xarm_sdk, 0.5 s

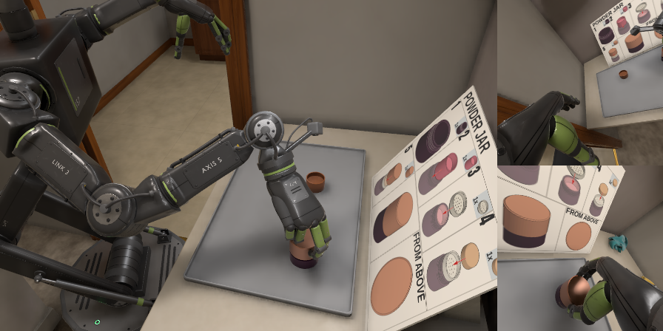R 592 -449 65, 0 0 -100, 44 -90 0, 51, tips 15 13 124, 23 79 125, 6 80 125, -10 42 56, -22 42 51. L 425 -31 282, 0 0 -100, -100 0 0, 96, tips 15 12 123, 21 -106 124, 4 -106 125, -13 -107 122, -28 -104 102. Camera 485 -900 624, 2 77 -63, 99 -9 -7
right.set_servo_cartesian([591.7, -449.2, 64.7, 179.9, 0.4, 26.2])
right.set_gripper_position(452)
right.move_thumb(15.1, 13.5, 124.1)
right.move_index(23.4, 79.5, 125.0)
right.move_middle(5.7, 79.7, 124.6)
right.move_ring(-10.0, 42.4, 56.0)
right.move_little(-21.9, 41.7, 50.8)
left.set_servo_cartesian([425.1, -31.4, 281.7, 179.9, 0.1, -90.0])
left.set_gripper_position(850)
left.move_thumb(15.0, 12.0, 123.1)
left.move_index(21.1, -105.6, 124.2)
left.move_middle(4.0, -106.2, 125.3)
left.move_ring(-12.6, -106.9, 121.5)
left.move_little(-28.2, -104.4, 102.2)

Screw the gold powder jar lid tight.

right.set_servo_cartesian([591.6, -449.3, 60.9, 179.7, 1.0, -18.7])
right.set_gripper_position(320)
right.move_thumb(15.7, 29.3, 122.1)
right.move_index(23.3, 72.3, 123.9)
right.move_middle(5.5, 72.5, 123.6)
right.move_ring(-10.1, 43.0, 55.9)
right.move_little(-21.3, 41.0, 51.2)
left.set_servo_cartesian([425.6, -31.5, 281.4, 179.9, 0.0, -90.0])
